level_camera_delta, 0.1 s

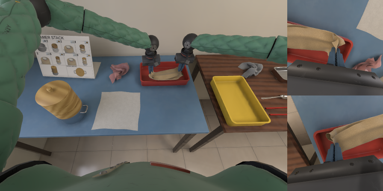R 251 625 648, -5 100 0, -100 -5 -7, 3. L 48 622 626, 4 100 0, -100 4 -8, 3. Base. Head 0 55. Camera 752, 0 82 57, 100 0 0

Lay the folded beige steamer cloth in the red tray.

R500500530501502499499 L501501531501501500499 B500500500
